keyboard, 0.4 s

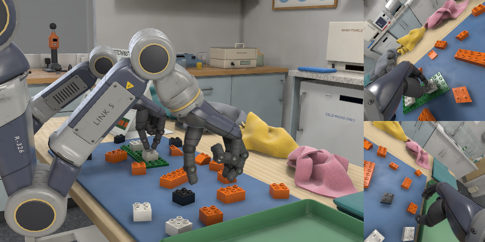R 56 240 670, 0 100 0, 92 0 38, 52, tips 15 13 124, 24 80 125, 6 80 125, -10 40 66, -21 40 60. L -73 282 1002, 0 100 0, -90 0 -44, 0, tips 15 -37 125, 16 -56 126, 7 -44 75, -10 -40 66, -21 -40 60. Base. Camera 338, 0 22 98, 100 -2 0

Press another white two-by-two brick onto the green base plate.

L> a1 f9
